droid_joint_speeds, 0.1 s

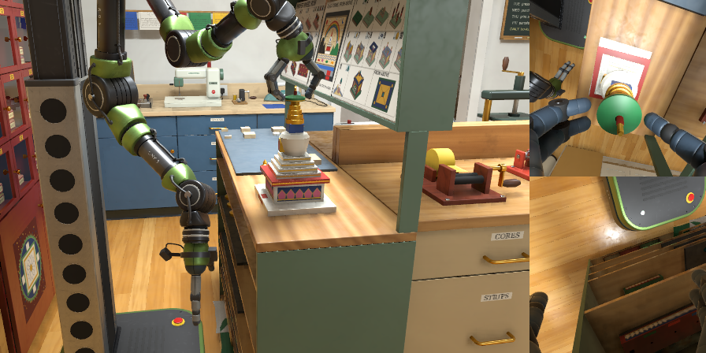R joints 45 -17 75 -32 -45 -103, 229 -388 686, 8 20 -98, 19 96 21, 126, tips 0 -88 137, 12 87 138, -12 87 138. L joints -57 39 77 -37 -97 -123, 471 -266 1129, 1 0 -100, 98 18 0, 57, tips 0 37 135, 12 -37 137, -12 -37 137. Torso joints 758. Base. Camera 202 -1360 1277, 17 94 -30, 98 -18 1

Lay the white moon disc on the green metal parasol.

[0.00, 0.00, 0.00, 0.00, 0.00, 0.00, 0.00, 0.000, 0.000, 0.000, 0.000, 0.000, 0.000, 0.000, 0.000, 0.000, 0.06, -0.03, 0.25, 0.00, -0.14, -0.17, 0.55, 0.000, 0.000, 0.000, 0.000, 0.000, 0.000, 0.000, 0.000, 0.000, 0.000, 0.000, 0.000, 0.00]
